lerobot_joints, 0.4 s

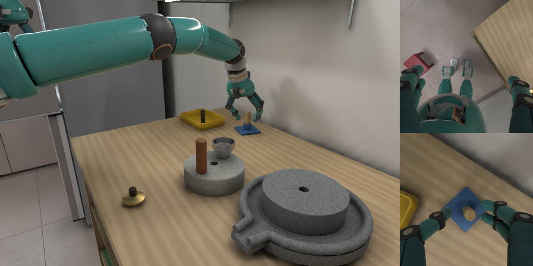R joints -60 135 51 38 -48 54 -99, 584 -682 55, 29 -22 -93, -30 -95 12, 44, tips 0 -31 145, 12 30 146, -12 30 146. L joints 140 32 -61 94 -66 106 10, 365 -74 271, 0 0 -100, 0 -100 0, 126, tips 0 75 145, 12 -74 147, -12 -74 147. Torso joints 355. Base. Camera -316 -671 357, 91 15 -38, 16 -99 -2
{"right_j1.pos": -60.3, "right_j2.pos": 135.2, "right_j3.pos": 51.2, "right_j4.pos": 37.7, "right_j5.pos": -48.3, "right_j6.pos": 54.4, "right_j7.pos": -98.5, "right_grip.pos": 35, "right_thumb_x.pos": 0.0, "right_thumb_y.pos": -31.2, "right_thumb_z.pos": 145.3, "right_index_x.pos": 11.5, "right_index_y.pos": 30.4, "right_index_z.pos": 146.4, "right_middle_x.pos": -11.5, "right_middle_y.pos": 30.4, "right_middle_z.pos": 146.0, "left_j1.pos": 139.7, "left_j2.pos": 31.5, "left_j3.pos": -60.6, "left_j4.pos": 94.1, "left_j5.pos": -65.7, "left_j6.pos": 105.7, "left_j7.pos": 10.2, "left_grip.pos": 100, "left_thumb_x.pos": 0.0, "left_thumb_y.pos": 75.1, "left_thumb_z.pos": 145.4, "left_index_x.pos": 11.5, "left_index_y.pos": -74.1, "left_index_z.pos": 146.5, "left_middle_x.pos": -11.5, "left_middle_y.pos": -74.1, "left_middle_z.pos": 146.5, "t1.pos": 354.8, "forward.pos": 0.0, "left.pos": 0.0, "turn_left.pos": 0.0}

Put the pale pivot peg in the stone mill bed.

{"right_j1.pos": -60.2, "right_j2.pos": 135.0, "right_j3.pos": 51.2, "right_j4.pos": 37.9, "right_j5.pos": -48.4, "right_j6.pos": 54.3, "right_j7.pos": -98.5, "right_grip.pos": 16, "right_thumb_x.pos": 0.0, "right_thumb_y.pos": -17.3, "right_thumb_z.pos": 145.3, "right_index_x.pos": 11.5, "right_index_y.pos": 16.7, "right_index_z.pos": 146.4, "right_middle_x.pos": -11.5, "right_middle_y.pos": 17.9, "right_middle_z.pos": 146.0, "left_j1.pos": 139.7, "left_j2.pos": 31.5, "left_j3.pos": -60.6, "left_j4.pos": 94.1, "left_j5.pos": -65.7, "left_j6.pos": 105.7, "left_j7.pos": 10.2, "left_grip.pos": 100, "left_thumb_x.pos": 0.0, "left_thumb_y.pos": 75.1, "left_thumb_z.pos": 145.4, "left_index_x.pos": 11.5, "left_index_y.pos": -74.1, "left_index_z.pos": 146.5, "left_middle_x.pos": -11.5, "left_middle_y.pos": -74.1, "left_middle_z.pos": 146.5, "t1.pos": 354.8, "forward.pos": 0.0, "left.pos": 0.0, "turn_left.pos": 0.0}
